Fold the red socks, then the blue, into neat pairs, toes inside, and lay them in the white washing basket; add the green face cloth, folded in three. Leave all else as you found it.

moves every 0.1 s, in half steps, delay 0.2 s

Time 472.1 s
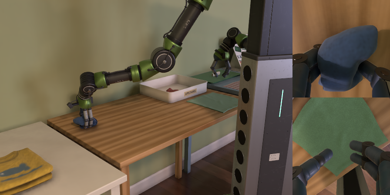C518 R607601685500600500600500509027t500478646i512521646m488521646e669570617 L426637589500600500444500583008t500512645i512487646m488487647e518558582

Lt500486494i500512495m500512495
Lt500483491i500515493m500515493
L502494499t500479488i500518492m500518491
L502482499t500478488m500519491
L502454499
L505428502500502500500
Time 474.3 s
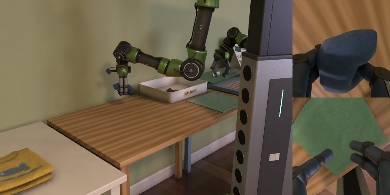C518 R607601685500600500600500509027t500478646i512521646m488521646e669570617 L473609635500600500488500599003t500508643i512488646m488488646e555570590

L604500596502530499500
L603498599502528499500
L604498596501528497500
L602498597502530499500
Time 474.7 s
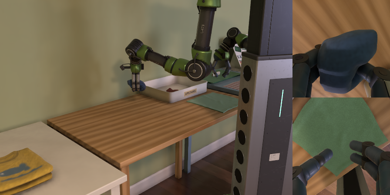C518 R607601685500600500600500509027t500478646i512521646m488521646e669570617 L489609651499600499505501600002t500508643i512488646m488488646e561570589

L602498597502530499500
L602498597502530499500
L603498599502530499500
L603498599502530499500
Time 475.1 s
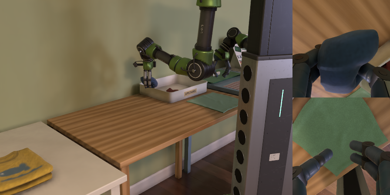C518 R607601685500600500600500509027t500478646i512521646m488521646e669570617 L504609665499600499519501598002t500508642i512489646m488488646e562570589

L603498599502530499500
L604498596502528499500
L602498597502528499500
L602498597502528499500
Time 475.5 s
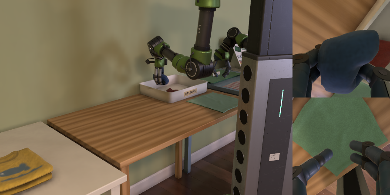C518 R607601685500600500600500509027t500478646i512521646m488521646e669570617 L522609683499600499537501593002t500507642i512489646m488488646e560570595

L602498597502530499500
L602498597501530497500
L602498597501530497500
L603496599502530499500
